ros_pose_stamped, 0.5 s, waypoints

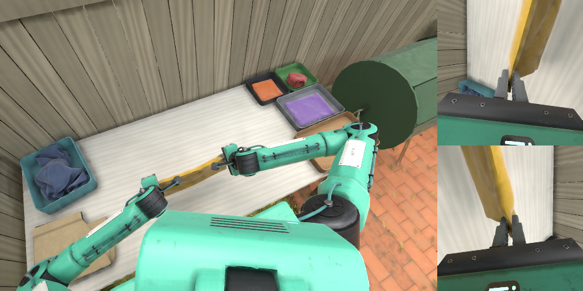R 481 -220 231, 62 6 -79, 79 0 62, 8. L 487 71 231, 61 -7 -79, -79 0 -61, 8. Base. Camera 79 22 1067, 47 -25 -85, -44 -90 2
right_pose: {position: {x: 0.4809, y: -0.2196, z: 0.2313}, orientation: {x: 0.662, y: 0.675, z: 0.252, w: 0.209}}
right_gripper: {position: 0.0080}
left_pose: {position: {x: 0.4869, y: 0.0708, z: 0.2308}, orientation: {x: -0.661, y: 0.676, z: -0.255, w: 0.204}}
left_gripper: {position: 0.0079}
base: {forward: 0.0000, left: 0.0000, turn_left: 0.000}

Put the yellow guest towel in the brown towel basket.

right_pose: {position: {x: 0.4809, y: -0.2220, z: 0.2308}, orientation: {x: 0.662, y: 0.675, z: 0.253, w: 0.207}}
right_gripper: {position: 0.0049}
left_pose: {position: {x: 0.4868, y: 0.0686, z: 0.2310}, orientation: {x: -0.661, y: 0.676, z: -0.253, w: 0.205}}
left_gripper: {position: 0.0056}
base: {forward: 0.0001, left: -0.0750, turn_left: 0.000}
